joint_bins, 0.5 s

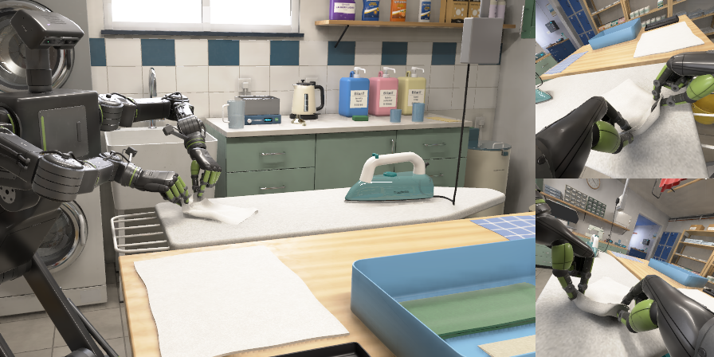R joints 78 10 -104 124 2 -86 118, 391 133 38, 35 46 -81, 88 13 46, 0, tips 16 41 123, 17 56 124, 6 45 62, -10 43 56, -22 42 51. L joints 70 87 -79 136 66 -44 52, 378 235 36, -2 -30 -95, -98 19 -4, 0, tips 15 -38 125, 19 -52 126, 6 -45 63, -10 -42 56, -22 -42 51. Torso joints 379. Camera 1248 -1046 462, -44 87 -24, 89 45 1

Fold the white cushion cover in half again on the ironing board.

135 130 141 126 146 131 121 0 128 128 128 128 128 128 128 128 128 128 128 128 128 128 128 138 120 138 120 143 113 127 1 128 128 128 128 128 128 128 128 128 128 128 128 128 128 128 128
